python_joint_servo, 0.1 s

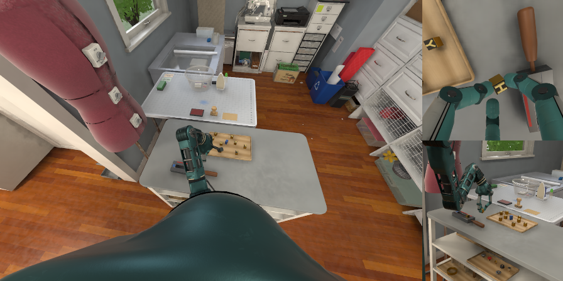R joints -24 19 106 -40 -106 -125, 475 100 822, 1 -1 -100, -65 76 -1, 21, tips 0 -7 151, 22 13 157, -20 12 152. Torso joints 611. Base. Camera 102 10 1495, 57 8 -82, 14 -99 0
arm.servo_j([-0.421, 0.329, 1.842, -0.707, -1.846, -2.174])
arm.gripper.move(0.021)
arm.move_thumb(0.000, -0.007, 0.151)
arm.move_index(0.022, 0.013, 0.157)
arm.move_middle(-0.020, 0.012, 0.152)
torso.move(0.611)
base.move(0.000, 0.000, 0.000)

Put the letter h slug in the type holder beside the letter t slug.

arm.servo_j([-0.513, 0.305, 1.884, -0.717, -1.881, -2.154])
arm.gripper.move(0.006)
arm.move_thumb(0.000, -0.001, 0.149)
arm.move_index(0.013, 0.008, 0.154)
arm.move_middle(-0.021, 0.012, 0.152)
